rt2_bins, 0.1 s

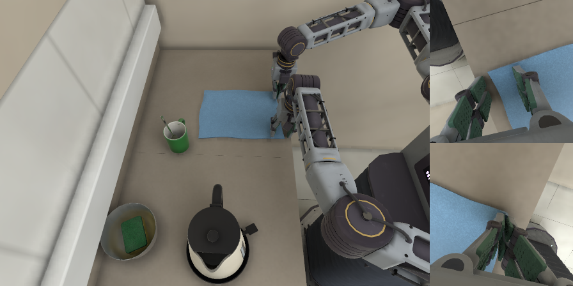R 446 -482 32, 6 0 -100, -100 -2 -6, 3. L 438 -304 24, 10 -5 -99, 99 2 10, 49. Camera 603 253 810, 8 -53 -85, -100 -7 -5

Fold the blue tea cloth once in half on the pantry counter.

0 128 128 128 128 128 128 255 128 128 127 128 128 128 143
